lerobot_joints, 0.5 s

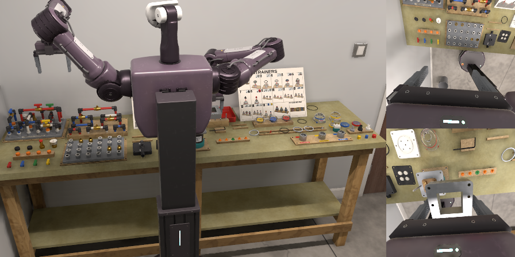R joints 110 57 -118 124 -76 3 -24, 387 -231 208, 0 -1 -100, -2 -100 1, 95. L joints 16 146 -11 107 -84 55 96, 314 466 497, 0 0 -100, 0 -100 0, 110. Torso joints 859. Base. Camera -1292 133 1064, 86 -14 -49, -16 -99 0
{"right_j1.pos": 110.4, "right_j2.pos": 57.3, "right_j3.pos": -117.5, "right_j4.pos": 124.1, "right_j5.pos": -75.7, "right_j6.pos": 3.0, "right_j7.pos": -24.3, "right_grip.pos": 87, "left_j1.pos": 16.5, "left_j2.pos": 146.3, "left_j3.pos": -11.3, "left_j4.pos": 106.8, "left_j5.pos": -83.5, "left_j6.pos": 54.5, "left_j7.pos": 95.6, "left_grip.pos": 100, "t1.pos": 859.0, "forward.pos": 0.0, "left.pos": 0.0, "turn_left.pos": 0.0}

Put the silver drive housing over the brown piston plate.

{"right_j1.pos": 108.5, "right_j2.pos": 43.5, "right_j3.pos": -118.7, "right_j4.pos": 123.9, "right_j5.pos": -69.7, "right_j6.pos": 2.5, "right_j7.pos": -12.4, "right_grip.pos": 78, "left_j1.pos": 16.6, "left_j2.pos": 146.4, "left_j3.pos": -11.2, "left_j4.pos": 107.0, "left_j5.pos": -83.6, "left_j6.pos": 54.6, "left_j7.pos": 95.6, "left_grip.pos": 100, "t1.pos": 858.9, "forward.pos": -0.1, "left.pos": 0.0, "turn_left.pos": 0.0}
